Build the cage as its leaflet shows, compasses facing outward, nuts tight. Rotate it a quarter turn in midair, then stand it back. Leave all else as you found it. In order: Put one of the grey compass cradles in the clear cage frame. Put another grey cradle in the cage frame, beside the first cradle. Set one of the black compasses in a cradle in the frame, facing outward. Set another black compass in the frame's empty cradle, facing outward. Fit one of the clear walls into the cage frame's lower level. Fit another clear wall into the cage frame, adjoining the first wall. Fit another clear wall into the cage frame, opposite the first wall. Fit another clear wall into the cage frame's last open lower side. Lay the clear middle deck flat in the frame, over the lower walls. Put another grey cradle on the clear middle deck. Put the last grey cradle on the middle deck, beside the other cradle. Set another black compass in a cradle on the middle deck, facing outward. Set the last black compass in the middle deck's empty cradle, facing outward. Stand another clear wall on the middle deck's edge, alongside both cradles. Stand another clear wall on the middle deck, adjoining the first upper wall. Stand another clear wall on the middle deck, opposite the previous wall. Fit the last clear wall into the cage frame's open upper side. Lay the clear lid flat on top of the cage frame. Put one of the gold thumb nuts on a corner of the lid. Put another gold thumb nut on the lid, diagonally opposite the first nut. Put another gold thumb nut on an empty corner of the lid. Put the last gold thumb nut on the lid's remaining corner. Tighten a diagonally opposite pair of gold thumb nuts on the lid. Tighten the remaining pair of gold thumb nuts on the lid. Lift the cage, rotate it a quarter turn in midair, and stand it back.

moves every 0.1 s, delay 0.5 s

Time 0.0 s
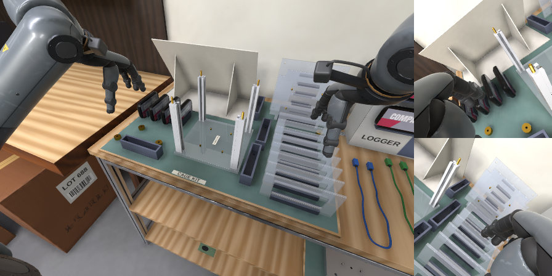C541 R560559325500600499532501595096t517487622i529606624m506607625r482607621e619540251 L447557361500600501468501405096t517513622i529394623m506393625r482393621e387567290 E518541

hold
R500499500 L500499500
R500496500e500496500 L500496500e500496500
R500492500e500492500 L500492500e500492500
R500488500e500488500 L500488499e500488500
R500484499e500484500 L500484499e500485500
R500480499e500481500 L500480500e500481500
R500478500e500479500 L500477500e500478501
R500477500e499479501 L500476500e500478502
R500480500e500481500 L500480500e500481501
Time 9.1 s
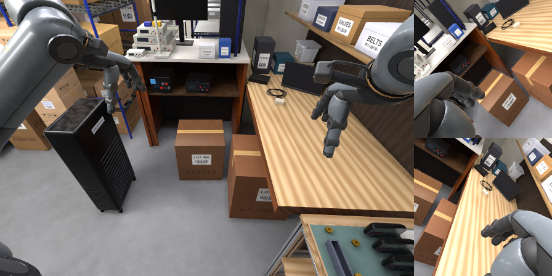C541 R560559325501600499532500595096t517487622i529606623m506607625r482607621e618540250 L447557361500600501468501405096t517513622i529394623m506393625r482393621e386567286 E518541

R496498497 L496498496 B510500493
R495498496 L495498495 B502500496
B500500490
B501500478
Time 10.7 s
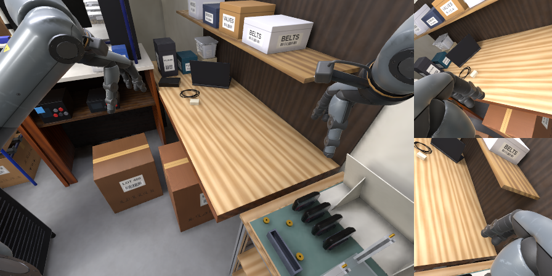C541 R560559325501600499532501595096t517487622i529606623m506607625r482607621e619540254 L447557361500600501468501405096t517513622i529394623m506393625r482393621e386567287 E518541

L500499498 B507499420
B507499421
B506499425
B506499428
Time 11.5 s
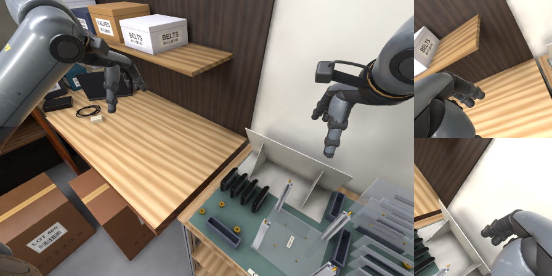C541 R560559324500600499532501595096t517487622i529606623m506607625r482607621e618540253 L447557361500600501468501405096t517513622i529394623m506393625r482393621e385567287 E518541

L498500500 B503499459
B502499466
R498500500 L498500499 B502499475
B501499483
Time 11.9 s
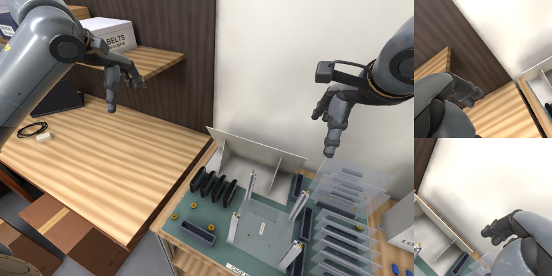C541 R560559324500600499532501595096t517487622i529606623m506607625r482607621e618540252 L447557361500600501468500405096t517513622i529394623m506393625r482393621e386567288 E518541

R498499500 L498500499
hold
hold
hold
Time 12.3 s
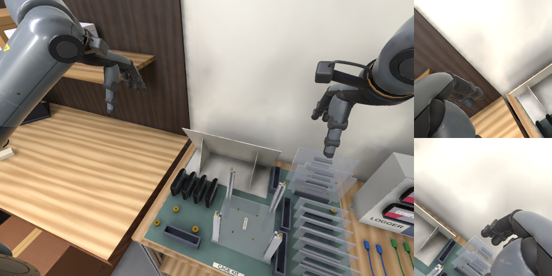C541 R560560324500600499532501595096t517487622i529606623m506607625r482607621e619540251 L447557361500600501468500405096t517513622i529394623m506393625r482393621e386567289 E518541

hold
hold
B500500500 E499500
E486508
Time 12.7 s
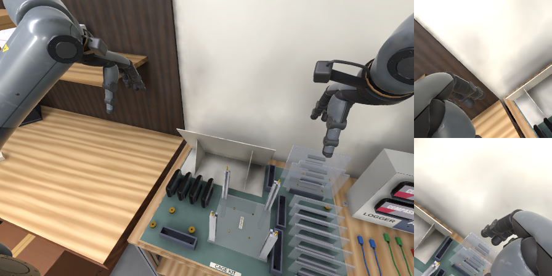C541 R560559325500600499532501595096t517487622i529606623m506607625r482607621e619540251 L447557361500600501468501405096t517513622i529394623m506393625r482393621e387567290 E518541

E462522
E438535
E429540
E443532
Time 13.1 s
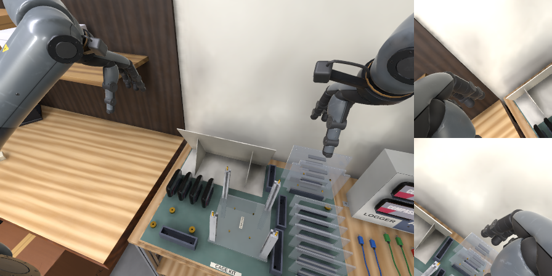C541 R560559325500600499532501595096t517487622i529606623m506607625r482607621e619540251 L447557361500600501468501405096t517513622i529394623m506393625r482393621e387567290 E518541

hold
hold
hold
hold
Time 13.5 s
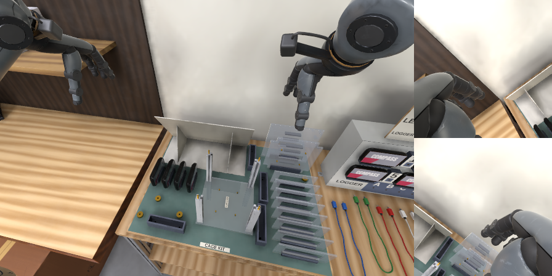C546 R543557335501600499516501599096t517487622i529606623m506607625r482607621e614538272 L425555352500600501484501401096t517513622i529394623m506393625r482393621e379565272 E508547

hold
hold
hold
R500500499
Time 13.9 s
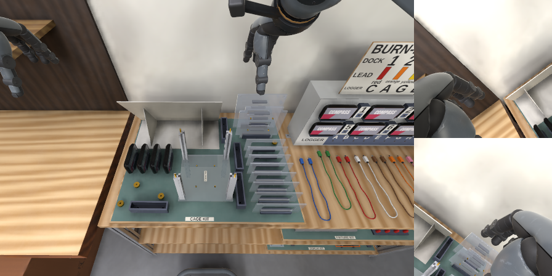C551 R526556342501600499500501600096t517487622i529606623m506607625r482607621e606536290 L407553340500600501500501400096t517513622i529394623m506393625r482393621e374563255 E500551

R497502498499499502500
R493505495497499505500
R488509491495498508500e504504497
R484511488493497512500e505504495
R480512483490497515500e506508495
R476512478487498519500e505510495
R472510474484499523500e507512493
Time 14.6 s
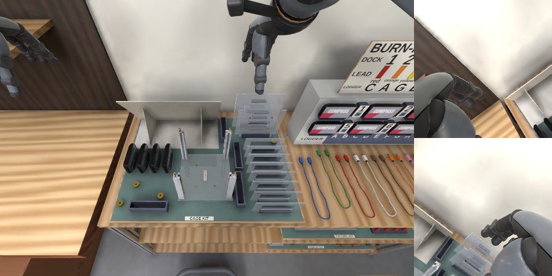C551 R525556342500600499500501600096t517487622i529606623m506607625r482607621e606536291 L407553340500600501500501400096t517513622i529394623m506393625r482393621e374563254 E499552

R470507471481501526500e508512491
R468500469478503529500e510515490
R469492470474506532500e510514488
R471484473470509534500e511516486
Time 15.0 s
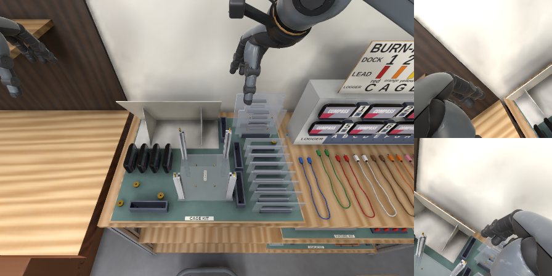C551 R518561336483598488495511599096t517487622i529606623m506607625r482607621e607539289 L407553340500600501500501400096t517513622i529394623m506393625r482393621e374563254 E499552

R476476480466513536500e509515485
R482469491461516537500e512516482
R490466505457520537500e510514482
R500469520453524536500e511516480
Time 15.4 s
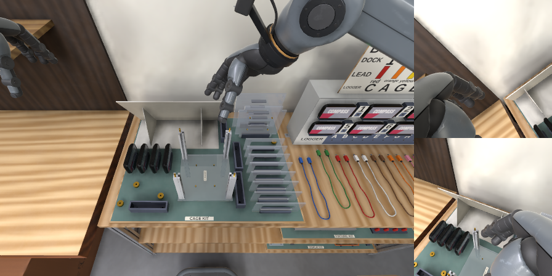C551 R503563323449578464488534593096t517487622i529606623m506607625r482607621e610544286 L407553340500600501500501400096t517513622i529394623m506393625r482393621e374563254 E499552

R511474537450527535500e509514480
R523486552446530534500e509515479
R535500563444533532500e508512480
R547517569443535531500e507511481
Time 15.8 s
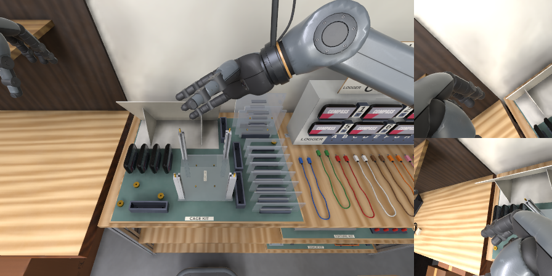C551 R491551314414519453476567571096t517487622i529606623m506607625r482607621e615550280 L407553340500600501500501400096t517513622i529394623m506393625r482393621e374563254 E499552

R556531567444536530500
R564544562445536530500
R568550552447536530500e503513485
R569553542449536531500
